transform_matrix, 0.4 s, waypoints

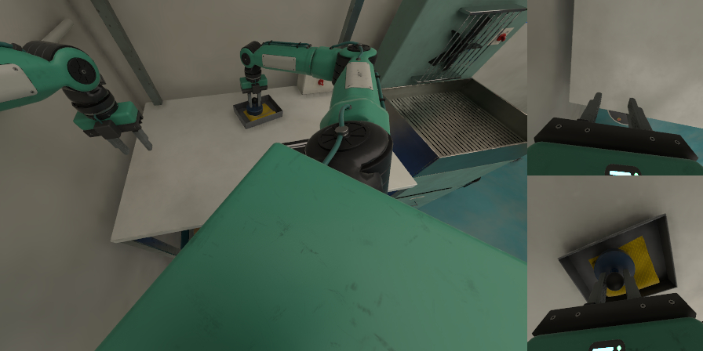R 540 -649 57, -1 0 -100, -65 -76 0, 30. L 564 -135 216, 0 0 -100, -67 -74 0, 50. Camera 95 -62 585, 30 -44 -85, -83 -56 0
right matrix: 0.762 -0.648 -0.009 0.540 -0.648 -0.762 0.002 -0.649 -0.008 0.005 -1.000 0.057; gripper: 0.030
left matrix: 0.743 -0.669 0.001 0.564 -0.669 -0.743 0.002 -0.135 0.000 -0.002 -1.000 0.216; gripper: 0.050

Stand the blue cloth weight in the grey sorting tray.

right matrix: 0.762 -0.648 -0.008 0.541 -0.648 -0.762 0.000 -0.648 -0.006 0.005 -1.000 0.051; gripper: 0.000
left matrix: 0.743 -0.669 0.002 0.564 -0.669 -0.743 0.001 -0.135 0.000 -0.002 -1.000 0.216
